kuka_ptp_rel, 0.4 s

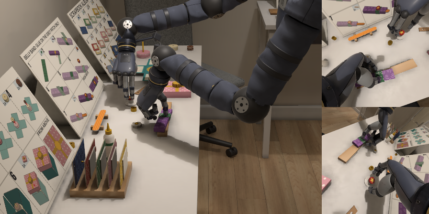R joints 49 29 -52 55 90 -73 -82, 584 -193 43, 0 0 -100, 0 100 0, 40, tips 15 19 125, 23 73 125, 6 74 125, -10 40 66, -21 39 59. L joints 25 4 -42 87 19 -84 54, 476 -40 34, -37 -31 -87, -91 -4 40, 12, tips 15 -27 125, 15 -65 125, 6 -43 74, -10 -40 66, -22 -39 60. Torso joints 763. Camera 341 1471 740, 8 -91 -41, -100 -7 -3

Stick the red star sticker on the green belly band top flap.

R: PTP_REL {A1 -0.06, A2 -0.28, A3 -0.02, A4 -0.46, A5 -0.06, A6 0.15, A7 -0.27}
R: GRIP(37.5)
R: SET_thumb({thumb_x 0.2, thumb_y 2.1, thumb_z 0.0})
R: SET_index({index_x -0.5, index_y -1.1, index_z -0.3})
R: SET_middle({middle_x 0.0, middle_y -1.2, middle_z 0.0})
L: PTP_REL {A1 0.01, A2 -0.01, A3 0.01, A4 -0.05, A5 0.02, A6 0.02, A7 -0.02}
L: GRIP(0.0)
L: SET_thumb({thumb_x 0.7, thumb_y -1.9, thumb_z -0.3})
